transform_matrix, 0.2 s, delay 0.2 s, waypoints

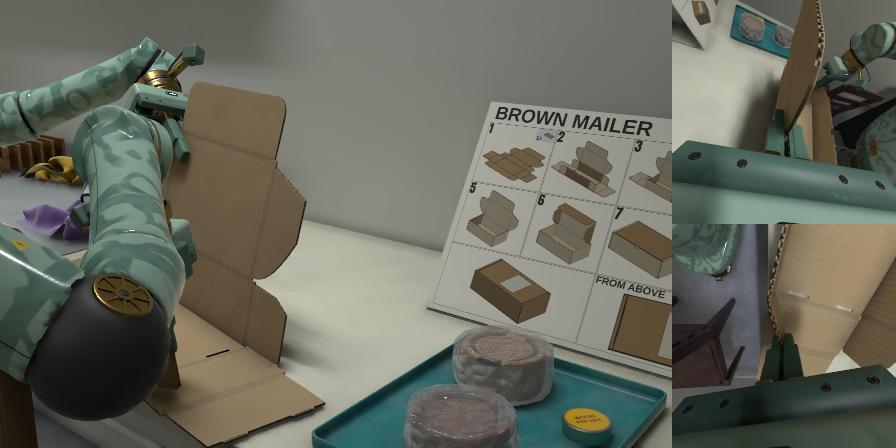R 423 -133 841, 13 2 -99, 78 62 11, 2. L 555 165 978, 0 -87 -48, -95 -15 27, 3. Base. Camera 220 -890 1196, 46 84 -28, 88 -47 0
right matrix: -0.616 0.777 0.129 0.423 0.785 0.620 0.017 -0.133 -0.066 0.112 -0.991 0.841; gripper: 0.002
left matrix: 0.306 -0.952 -0.003 0.555 -0.462 -0.146 -0.875 0.165 0.832 0.269 -0.485 0.978; gripper: 0.003
base: 0.000 0.000 0.000

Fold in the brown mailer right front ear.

right matrix: -0.811 0.569 0.137 0.434 0.576 0.818 0.015 -0.121 -0.103 0.091 -0.991 0.843; gripper: 0.001
left matrix: 0.308 -0.951 -0.007 0.555 -0.458 -0.142 -0.877 0.164 0.834 0.274 -0.480 0.977; gripper: 0.000
base: 0.000 -0.001 0.000
